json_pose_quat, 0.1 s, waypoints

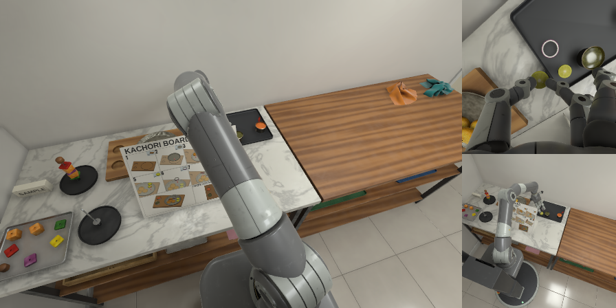R 787 23 95, 16 -12 -98, -61 -79 0, 16, tips 0 -17 176, 30 106 170, 0 23 178, -30 106 170. Base. Camera 14 135 828, 61 -18 -77, -28 -96 0
{"arm": {"position": [0.787, 0.023, 0.095], "rotation": [0.034, 0.941, -0.322, 0.095], "gripper": 0.016, "thumb": [0.000, -0.017, 0.176], "index": [0.030, 0.106, 0.170], "middle": [0.000, 0.023, 0.178], "ring": [-0.030, 0.106, 0.170]}, "base": [0.000, 0.000, 0.000]}

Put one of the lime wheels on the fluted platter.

{"arm": {"position": [0.799, 0.114, 0.092], "rotation": [0.027, 0.959, -0.266, 0.096], "gripper": 0.001, "thumb": [0.000, -0.013, 0.174], "index": [0.030, 0.105, 0.171], "middle": [0.000, 0.019, 0.177]}}
